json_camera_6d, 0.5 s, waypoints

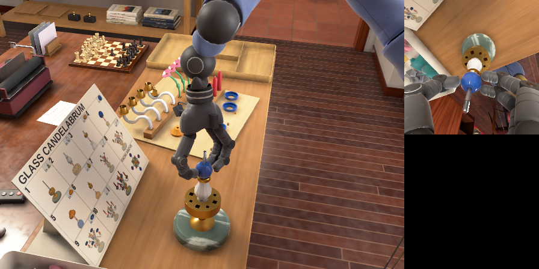R 5 89 986, 5 93 36, 73 -28 63, 39, tips 0 -34 159, 15 28 161, -15 28 160. Base. Camera 861, 3 -80 -59
{"arm": {"position": [0.005, 0.089, 0.986], "rotation": [-0.685, -0.226, 0.693, 0.727, -0.281, 0.627], "gripper": 0.039, "thumb": [0.000, -0.034, 0.159], "index": [0.015, 0.028, 0.161], "middle": [-0.015, 0.028, 0.160]}, "base": [0.000, 0.000, 0.000]}

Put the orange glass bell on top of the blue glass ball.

{"arm": {"position": [0.007, 0.059, 0.963], "rotation": [-0.685, -0.226, 0.693, 0.727, -0.281, 0.627], "gripper": 0.049, "thumb": [0.000, -0.037, 0.160], "index": [0.015, 0.035, 0.162], "middle": [-0.015, 0.035, 0.161]}, "base": [0.000, 0.000, 0.000]}
